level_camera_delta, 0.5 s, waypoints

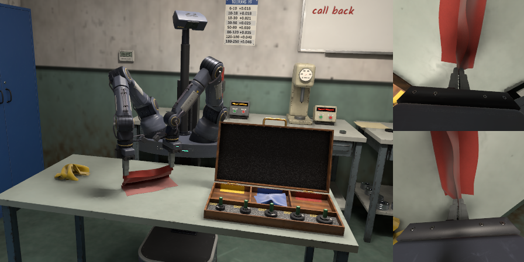R -300 546 1378, 0 100 -1, 54 0 -84, 2. L -104 547 1501, 0 100 0, -53 0 85, 2. Base. Camera 636, 1 24 97, 100 -3 0

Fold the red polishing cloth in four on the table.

R485465521497504498498 L489465516497503498498 B500500500
